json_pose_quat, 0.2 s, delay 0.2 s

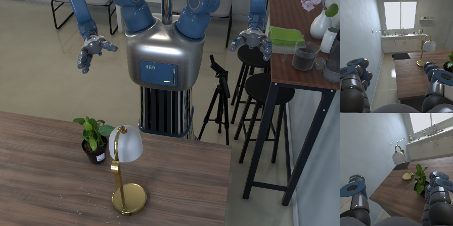R 454 -169 1237, 85 52 -7, 45 -78 -43, 115, tips 0 -72 116, 15 70 117, -15 70 117. L 357 395 1282, 99 -8 -8, -8 -100 2, 101, tips 0 63 117, 15 -61 118, -15 -61 118. Camera 1478 320 1942, -73 -15 -67, -20 98 0
{"right": {"position": [0.454, -0.169, 1.237], "rotation": [0.327, -0.731, -0.037, -0.598], "gripper": 0.115, "thumb": [0.000, -0.072, 0.116], "index": [0.015, 0.070, 0.117], "middle": [-0.015, 0.070, 0.117]}, "left": {"position": [0.357, 0.395, 1.282], "rotation": [0.034, 0.735, -0.024, 0.677], "gripper": 0.101, "thumb": [0.000, 0.063, 0.117], "index": [0.015, -0.061, 0.118], "middle": [-0.015, -0.061, 0.118]}}

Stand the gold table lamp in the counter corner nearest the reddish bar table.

{"left": {"position": [0.427, 0.357, 1.288], "rotation": [0.049, 0.756, -0.007, 0.652], "gripper": 0.069, "thumb": [0.000, 0.045, 0.116], "index": [0.015, -0.044, 0.117], "middle": [-0.015, -0.044, 0.117]}}
